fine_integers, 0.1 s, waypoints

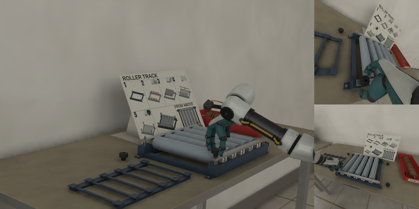R 503 -250 92, 0 0 -100, 70 -71 0, 47, tips 15 16 124, 24 78 125, 6 78 125, -10 40 65, -22 40 57. Base. Camera 90 1221 532, 39 -90 -19, -91 -40 5
50339,-24984,9200,-29067,-11899,5,4720,1537,1574,12408,2393,7795,12531,631,7794,12509,-957,4023,6490,-2164,3968,5702,0,0,0

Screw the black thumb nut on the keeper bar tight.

50274,-25013,9169,-26500,-16836,28,4730,1545,1504,12413,2404,7792,12528,629,7786,12514,-961,4015,6551,-2079,3857,5964,5,18,6
